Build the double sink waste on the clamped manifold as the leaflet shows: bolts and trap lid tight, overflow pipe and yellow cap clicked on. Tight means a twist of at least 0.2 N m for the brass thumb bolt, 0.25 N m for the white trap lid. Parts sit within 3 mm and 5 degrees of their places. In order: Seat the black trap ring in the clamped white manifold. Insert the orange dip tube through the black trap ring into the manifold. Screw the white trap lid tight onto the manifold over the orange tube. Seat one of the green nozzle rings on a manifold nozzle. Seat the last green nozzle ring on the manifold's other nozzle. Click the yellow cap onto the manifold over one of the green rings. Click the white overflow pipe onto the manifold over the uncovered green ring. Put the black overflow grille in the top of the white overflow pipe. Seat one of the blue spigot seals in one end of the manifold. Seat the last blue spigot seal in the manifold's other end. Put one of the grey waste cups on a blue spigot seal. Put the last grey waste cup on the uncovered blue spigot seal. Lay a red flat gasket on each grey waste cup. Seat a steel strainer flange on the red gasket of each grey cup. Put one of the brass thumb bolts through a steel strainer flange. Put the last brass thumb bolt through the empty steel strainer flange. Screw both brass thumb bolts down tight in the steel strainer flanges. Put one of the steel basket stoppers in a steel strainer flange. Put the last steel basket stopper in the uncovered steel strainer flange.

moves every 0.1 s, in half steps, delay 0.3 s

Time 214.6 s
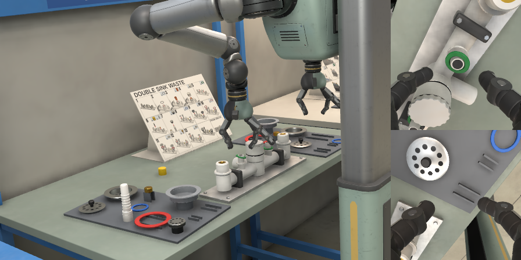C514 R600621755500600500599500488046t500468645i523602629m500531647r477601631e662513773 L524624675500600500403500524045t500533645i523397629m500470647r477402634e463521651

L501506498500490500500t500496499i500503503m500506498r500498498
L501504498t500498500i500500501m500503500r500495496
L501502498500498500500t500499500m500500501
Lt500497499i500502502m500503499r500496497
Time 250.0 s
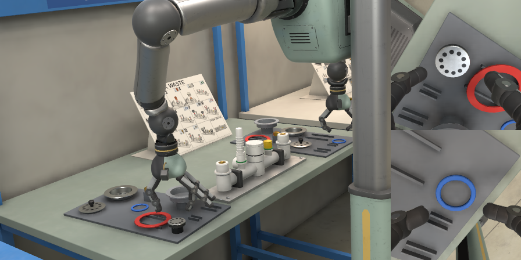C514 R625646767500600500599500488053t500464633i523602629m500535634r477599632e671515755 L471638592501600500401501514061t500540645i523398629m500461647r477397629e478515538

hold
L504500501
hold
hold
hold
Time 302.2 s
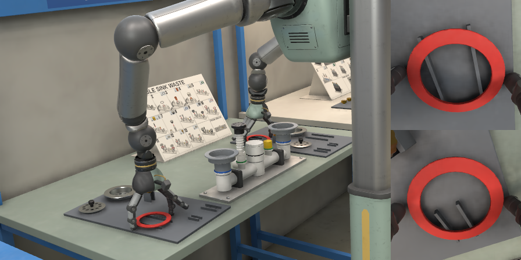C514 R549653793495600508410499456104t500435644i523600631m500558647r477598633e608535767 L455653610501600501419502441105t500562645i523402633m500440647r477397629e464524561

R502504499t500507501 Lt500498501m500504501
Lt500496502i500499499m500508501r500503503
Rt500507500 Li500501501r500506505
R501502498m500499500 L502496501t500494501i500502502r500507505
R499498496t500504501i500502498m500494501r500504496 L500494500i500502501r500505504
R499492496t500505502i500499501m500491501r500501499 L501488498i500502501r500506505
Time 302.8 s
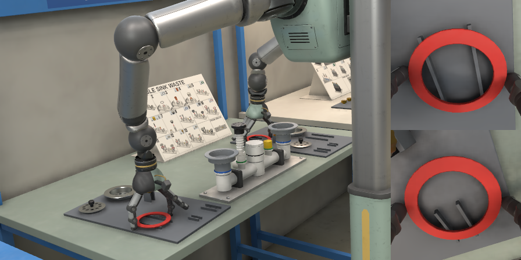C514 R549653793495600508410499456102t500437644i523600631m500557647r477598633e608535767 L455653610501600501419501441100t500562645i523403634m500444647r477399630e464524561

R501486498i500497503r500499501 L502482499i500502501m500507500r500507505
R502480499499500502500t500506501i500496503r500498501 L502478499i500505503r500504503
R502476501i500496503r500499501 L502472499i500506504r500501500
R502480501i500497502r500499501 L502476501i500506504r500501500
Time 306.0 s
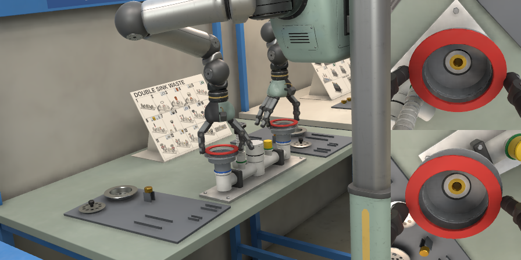C514 R565619725500600500409500459099t500439645i523591639m500555647r477587640e613518771 L509620656500600500400500498099t500561645i523413640m500444647r477413640e458517615

R497504489 L500506508
L498506506
R499502496 L500506500
R501502496
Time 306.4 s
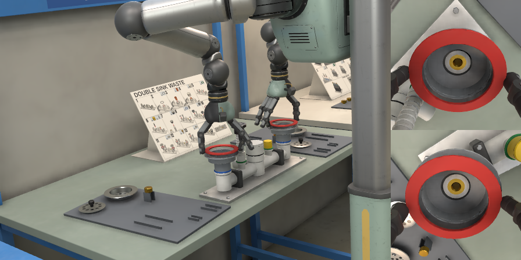C514 R565620724500600500409500459099t500439645i523591639m500555647r477587640e612519771 L509620657500600500400500498099t500561645i523413640m500444647r477413640e458517615

hold
hold
hold
R502498499
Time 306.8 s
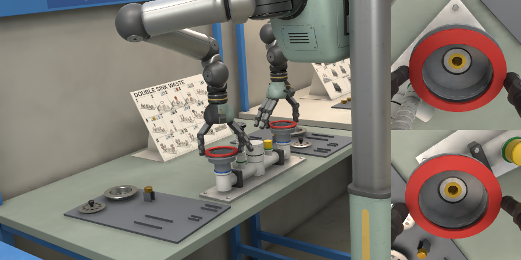C514 R564621723500600500409500459099t500439645i523591639m500555647r477587640e611519771 L508621658500600500400500498099t500561645i523413640m500444647r477413640e458518615

L501500496
R502500499 L501502496
R502502499 L503504497
hold
R501500498 L501500498
hold
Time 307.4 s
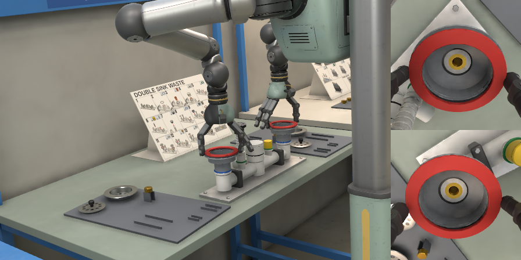C514 R564621723500600500409500459099t500439645i523591639m500555647r477587640e612520771 L508622657500600500400500498099t500561645i523413640m500444647r477413640e458519615

hold
Rt500504501m500494501 L502498499t500497500m500506500
R501496498t500501500m500498500 Lt500499500m500502500
Rt500499500m500501500 L502498499t500501500m500499500
R501496498 L502496499
Rt500499500m500501500 Lt500501500m500499500
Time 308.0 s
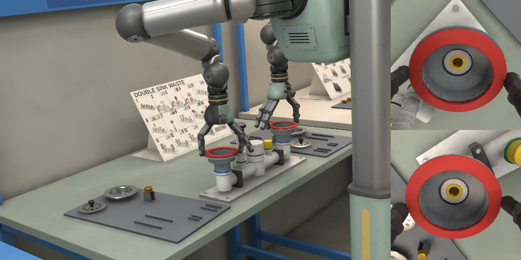C514 R564621723500600500409500459099t500438645i523591639m500556647r477587640e612520771 L509622658500600500400500498099t500561645i523413640m500444647r477413640e458518615

R501496496t500499500m500501500 Lt500501500m500499500
R501496496t500497500m500503500 L500496500t500503500m500497500
R501492496t500494500i500506496m500507500r500508495 L501490498t500506500i500495497m500493500r500495497
R501486498i500509493m500508500r500511493 L501478498t500505500i500490493m500493500r500490494
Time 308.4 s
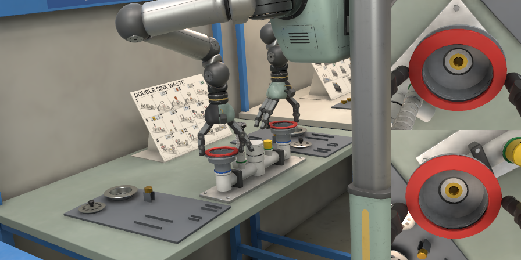C514 R564620723500600500409500459102t500437645i523591639m500557647r477587640e612519771 L509622658500600500400500498103t500563645i523413640m500442647r477413640e458518615

R501478498t500497500r500512492 L499464498i500488492r500489493
R501472498i500507494r500508494 L499454498i500490493m500497500r500491493
R501472498r500505496e493470502 L501452498i500494495r500495495e501452502
R502482499 L502468499i500497497r500496497
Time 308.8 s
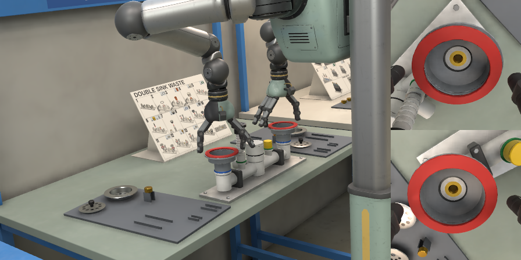C514 R564618723500600500409500459115t500432645i523598633m500565647r477597634e612518771 L508617658500600500400500499114t500568645i523404635m500436647r477404635e458515615

Rr500502498 Li500497497
Rt500501500i500501499
hold
Rr500503497
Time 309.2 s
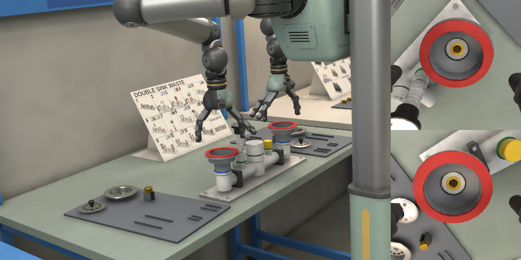C514 R564614723500600500409500459116t500432645i523602630m500566647r477602630e611514771 L509610658500600500400500498117t500568645i523401632m500434647r477399631e457509615

Li500496496
Rt500499500i500499501m500501500r500502498
Rt500497500i500492506m500503500r500495503
Rt500494500i500482512m500506500r500485510
Rt500494501i500477515m500507500r500478513
Rt500495501i500479512r500483509
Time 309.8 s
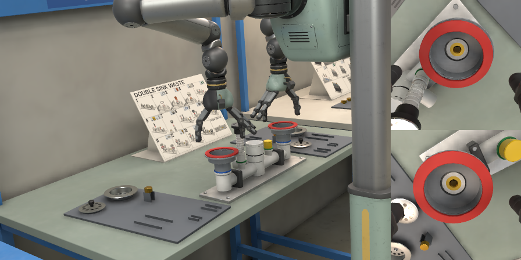C514 R564614723500600500409500459116t500432645i523602630m500566647r477600632e611514771 L508610658500600500400500498117t500568645i523400631m500434647r477398629e458509615

Rt500497500r500491503
Ri500493503
hold
Rr500501498
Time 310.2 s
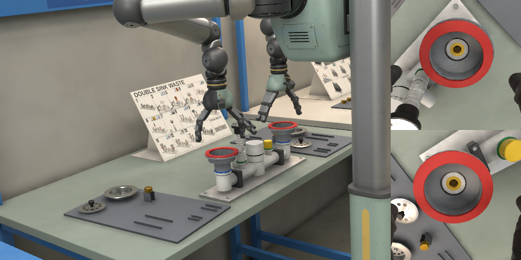C514 R564614723500600500409500459126t500425645i523578645m500574647r477574648e611514771 L508610658500600500400500498117t500568645i523400631m500434647r477398629e458509615

Li500498498r500501501
Lt500502500i500504503m500498500r500508506
Lt500505500i500515510m500495500r500518512
Lt500506500i500522513m500493500r500524515
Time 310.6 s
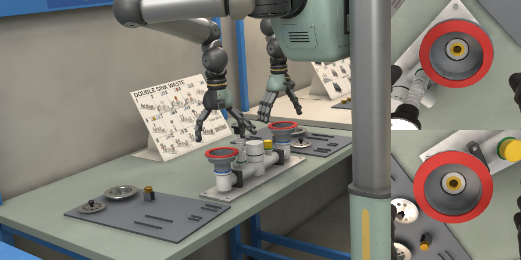C514 R564614723500600500409500459126t500424645i523574647m500574647r477573646e611514771 L508610658500600500400500498117t500568645i523400631m500434647r477398629e458509615

Lt500505500i500517509r500521511
Li500509503
Li500501499
Lr500502501
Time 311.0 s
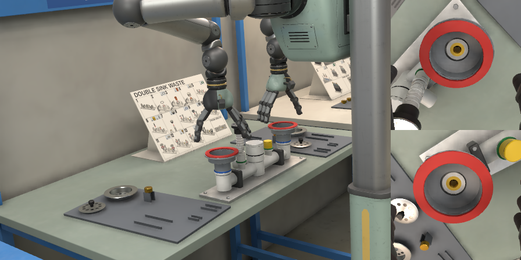C514 R564614723500600500409500459126t500424645i523574647m500574647r477574646e611514771 L508610658500600500400500498126t500574645i523424647m500427647r477420644e458509615

Li500499498
R503492505t500504500i500497500m500497500r500496500 L498486499t500496500i500503499m500503500r500504500
R509482519t500503501i500498500m500499500r500498501 L496464501t500497502i500502501m500501501r500502501
R515482542500502500500t500505502i500498501m500498501r500497501 L477450501t500495502i500502501m500502501r500503501e497456476
